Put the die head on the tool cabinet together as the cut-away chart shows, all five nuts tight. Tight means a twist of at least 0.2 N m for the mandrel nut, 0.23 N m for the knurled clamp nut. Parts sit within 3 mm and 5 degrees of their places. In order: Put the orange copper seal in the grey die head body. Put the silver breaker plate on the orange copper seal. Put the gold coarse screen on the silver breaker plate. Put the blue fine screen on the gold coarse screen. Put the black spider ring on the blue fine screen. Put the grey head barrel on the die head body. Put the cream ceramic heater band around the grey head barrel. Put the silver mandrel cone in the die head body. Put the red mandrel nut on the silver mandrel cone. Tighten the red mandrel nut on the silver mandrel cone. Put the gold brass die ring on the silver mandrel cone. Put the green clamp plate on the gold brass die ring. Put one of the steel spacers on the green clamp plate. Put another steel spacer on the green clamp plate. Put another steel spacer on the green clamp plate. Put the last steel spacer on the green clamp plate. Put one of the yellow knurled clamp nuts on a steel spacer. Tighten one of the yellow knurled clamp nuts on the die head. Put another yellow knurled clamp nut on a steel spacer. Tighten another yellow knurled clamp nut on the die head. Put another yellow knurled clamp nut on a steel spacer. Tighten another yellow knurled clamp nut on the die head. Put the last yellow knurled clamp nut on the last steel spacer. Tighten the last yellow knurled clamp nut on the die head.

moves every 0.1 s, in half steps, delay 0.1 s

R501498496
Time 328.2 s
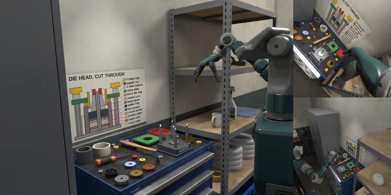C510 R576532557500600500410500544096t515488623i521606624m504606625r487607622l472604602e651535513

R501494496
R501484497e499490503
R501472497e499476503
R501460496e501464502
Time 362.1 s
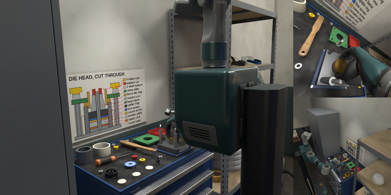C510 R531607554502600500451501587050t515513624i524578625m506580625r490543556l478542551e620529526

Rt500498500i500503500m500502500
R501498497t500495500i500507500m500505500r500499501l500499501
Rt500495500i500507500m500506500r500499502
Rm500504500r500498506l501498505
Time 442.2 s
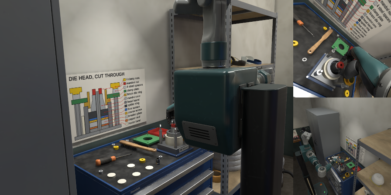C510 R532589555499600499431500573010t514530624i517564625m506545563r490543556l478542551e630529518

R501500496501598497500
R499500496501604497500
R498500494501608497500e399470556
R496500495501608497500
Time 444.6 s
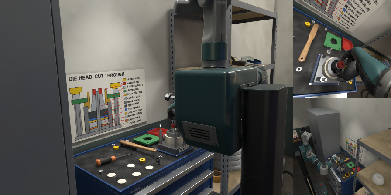C510 R532589554501600500441501581022t515521624i515572625m506544574r490539565l479539559e627527521

R500498500499418503500
R500500500499420503500
R500498500499422503500
R499498498501422502500
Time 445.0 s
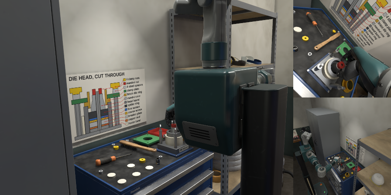C510 R532589554501600500406501535022t515521624i515572625m506544574r490540566l479539559e631529518

R499498498501422502500
R499498498500418500500
R499498498500410500500
R499498496500402500500
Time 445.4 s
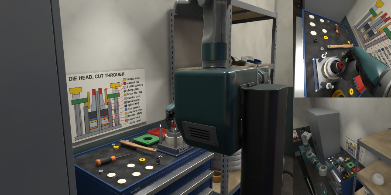C510 R532589554501600500401501485022t515521624i515572625m506544574r490540566l479539559e627527521

R499498496498396501500
R501498496498392501500e411482548
R500498494500390500500
R500498494502392499500
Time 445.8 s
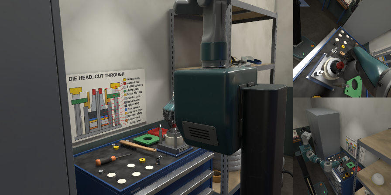C510 R532589554500600500438500421022t515521624i515572625m506544574r490540566l479539559e612523530

R501500496499392498500e403490531
R501498497499392498500
R501498497501390497500e418482515
R503500497502390499500
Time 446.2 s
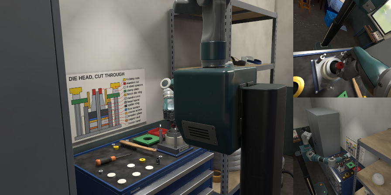C510 R532589554499600499521500402022t515521624i515572625m506544574r490540566l479539559e590520538

R501498497502390499500e443484506
R501500497503404497500t500503501i500496500
R501498497503438497500t500508501i500491500
R501500497501474497500t500501500i500498500
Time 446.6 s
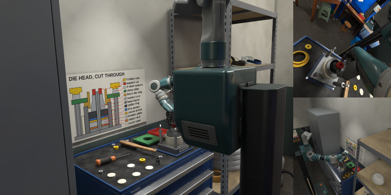C510 R532589554499600500574500433019t515523624i515570626m506544574r490540566l479539559e582518538

R501498497502492499500t500509498i501491498m500500499r500500498l500500499
R501500497t501517495i502483495m500500497r500500497l500500497
Rt502524493i503477492r500500497l501500497
Rm500500497r500500497
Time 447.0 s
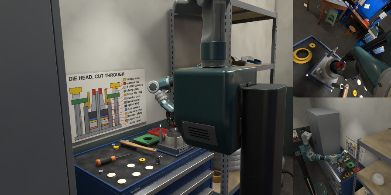C510 R532589554500600500578500438010t515529624i515563625m507544571r490540563l479539557e581518538

R501498496500514500500t504528490i505474489m500500497r500500497l501501498
R501498496500554500500t504535485i506467484m500500497r500500497l500500498e510500498
R501498497500590500500t504534485i506468485m500500497r500500497l500500498
R501498497500608500500m500500497r500500497l500500498
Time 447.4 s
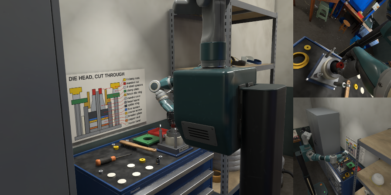C510 R532589554500600500552500415009t515529624i516563625m507544568r490540560l479540554e584518538

R501500497500610500500t504532487i505470486m500500497l500501498e559516493
R501500497500610500500t504530488i504471487m500500497r500501498l500501498
R501500496501610502500t504528489i504473488m500500497e582510481
R501500496501610502500t504526491i503475490m500501498l500501499
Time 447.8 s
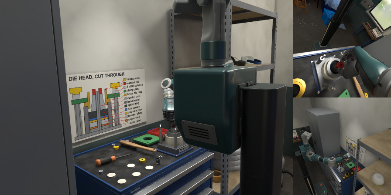C510 R532589554501600500486500401009t514530624i517563625m507544564r490541558l478541552e594520537

R501498497501610502500t505525491i503476490r499501499l500501499
R501498497500612500500t505524491i504477491e597514456
R501500496500610500500t505523492i503477491r500501499
R502500493503604501500t506524491i501475490r500502499
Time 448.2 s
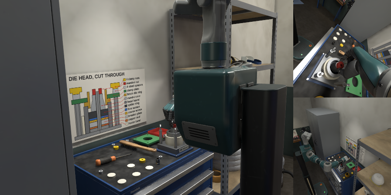C510 R532589555501600499419500441009t513530624i518564625m507545563r490541557l478542551e613523530

R502498495503598501500t505526491i503474490
R502500493501590502500t505525491
R501500491500582500500t510531487i494471485
R498498490502578499500t516534483i491469481
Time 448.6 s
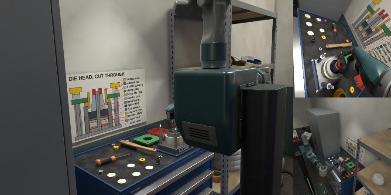C510 R533589554500600499401500513003t506534622i528559625m507545563r490543556l478542551e629528519

R498498494504578499500t520534483i495467480
R500500500502578499500t519532485i502469484
R502500499500580500500t514526490i502476490
R501500496502584499500t506520493i503481493
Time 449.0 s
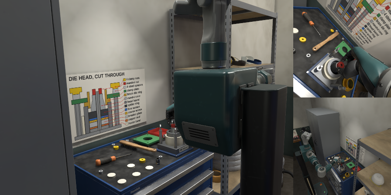C510 R532589555500600499419501558008t521531624i515563625m507545563r490543556l478542551e631529518

R497500492502588499500t498515495i502484495
R497498492502594499500t496513496i502485495
R497500492501602497500t497515495i503482494e421470552
R498500494501608497500t499518494i504478492e402466557
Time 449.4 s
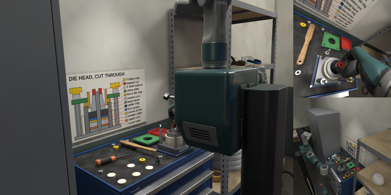C510 R532589554499600499480501598009t520531624i515565625m507545563r490543556l478542551e620525526

R499498496501612497500t500521492i504474490
R499500496501612497500t501523492i505474490e391476544
R499500496501608497500t501520493i504478492
R499498496499576498500t501508498i501491498e432488518
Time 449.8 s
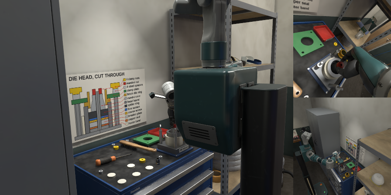C510 R532589554499600500548500588009t518530624i519564626m507545563r490543556l478542551e603521534

R499500498499534498500t502500500i495500500
R501498497499476498500t503499500i498501500
R502498495499426498500t503499500i499502500
R502498495499400498500t502498499i500502499
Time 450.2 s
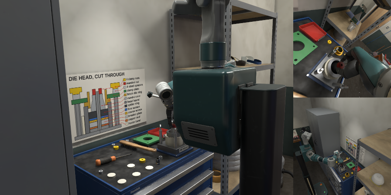C510 R532589554500600500548500588013t519528624i515567626m507545563r490543556l478542551e600520535

R502498495500392500500t501496500i500504500m500500501
R499498496501390502500t498494500i500505499m500499505r500499502l500500503
R499498496503392501500t497495501i500504500m500498507r500498506l500499503
R499498496503396501500t496497500i500502500m500499507r500499504l501498506
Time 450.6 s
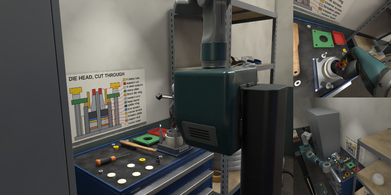C510 R532589554500600499483501599019t519524624i515571625m507544566r490542557l478542552e616524528

R499498496501404502500m499500506r500499506l500499503
R499498498501410502500i500499500r500499505l500500503
R499498498501416502500t499500500r500498503l500500502
R499498498501420502500m500500502r500500502l501499503
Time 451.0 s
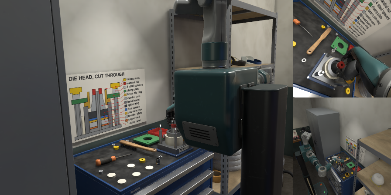C510 R532589554501600500420501560021t515522624i515572625m506543573r490540565l478540558e631529518

R499498498501444502500t500504500i500495500r500500501
R499498498501476502500
Ri500495500
R501498496500502500500t500503500i500495500
